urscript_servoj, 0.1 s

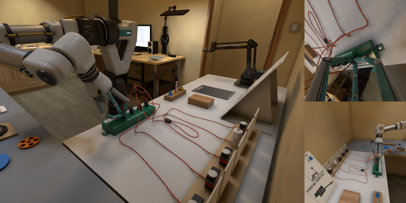R joints 103 95 -107 117 -66 71 -14, 371 -283 51, -1 51 -86, -87 -43 -25, 6, tips 0 -13 197, 2 0 197, -12 6 198. Torso joints 254. Camera 822 -641 358, -58 71 -40, 77 64 1
servoj([1.8003, 1.6560, -1.8601, 2.0497, -1.1488, 1.2401, -0.2512])
rq_move(247)
set_thumb([0.000, -0.013, 0.197])
set_index([0.002, 0.000, 0.197])
set_middle([-0.012, 0.006, 0.198])
set_torso([0.254])

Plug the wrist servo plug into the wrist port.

servoj([1.8003, 1.6602, -1.8578, 2.0491, -1.1393, 1.2401, -0.2579])
rq_move(250)
set_thumb([-0.001, 0.003, 0.192])
set_index([-0.001, -0.003, 0.196])
set_middle([0.007, -0.014, 0.188])
